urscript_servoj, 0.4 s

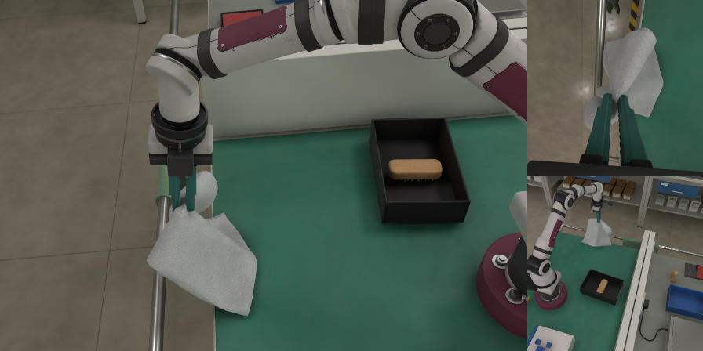R joints 12 45 67 -18 72 -123, 522 -109 163, 13 0 -99, -99 0 -13, 9. Camera 417 420 782, -2 -68 -74, -100 8 -5
servoj([0.2176, 0.7827, 1.1732, -0.3178, 1.2496, -2.1485])
rq_move(228)

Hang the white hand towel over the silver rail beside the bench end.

servoj([0.2013, 0.9812, 0.8980, -0.2640, 1.1757, -2.1231])
rq_move(241)
